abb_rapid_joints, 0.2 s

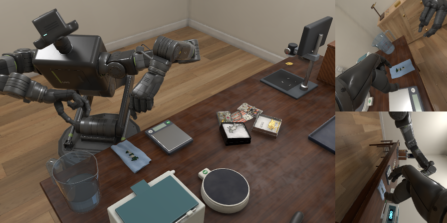R joints 133 14 -86 89 -42 44 86, 528 184 98, 38 63 -68, -80 59 11, 40, tips 15 19 124, 24 74 125, 7 74 125, -10 40 66, -21 39 60. L joints 24 105 33 96 120 -76 -15, 525 411 142, 6 -4 -100, -85 52 -7, 35, tips 15 -12 125, 15 -81 126, 7 -44 74, -10 -40 66, -21 -39 60. Torso joints 23. Camera 1295 601 750, -78 -11 -61, -12 99 -1
T_ROB_R: MoveAbsJ [133.2,13.7,-86.1,88.6,-42.3,43.8,86.0], vmax, fine, tool0;
T_ROB_R: g_MoveTo 39.8;
T_ROB_R: Set_thumb [14.7,19.5,124.2];
T_ROB_R: Set_index [24.0,74.1,125.3];
T_ROB_R: Set_middle [6.7,74.4,125.3];
T_ROB_R: Set_ring [-9.9,40.0,65.7];
T_ROB_R: Set_little [-21.5,39.0,59.7];
T_ROB_L: MoveAbsJ [23.8,104.7,33.3,96.1,120.2,-76.3,-14.7], vmax, fine, tool0;
T_ROB_L: g_MoveTo 35.4;
T_ROB_L: Set_thumb [14.9,-11.9,124.5];
T_ROB_L: Set_index [15.2,-81.1,125.7];
T_ROB_L: Set_middle [6.7,-43.5,74.1];
T_ROB_L: Set_ring [-9.8,-40.1,65.9];
T_ROB_L: Set_little [-21.1,-39.1,59.9];
Set_torso [23.1];

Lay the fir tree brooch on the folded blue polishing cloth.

Stop;
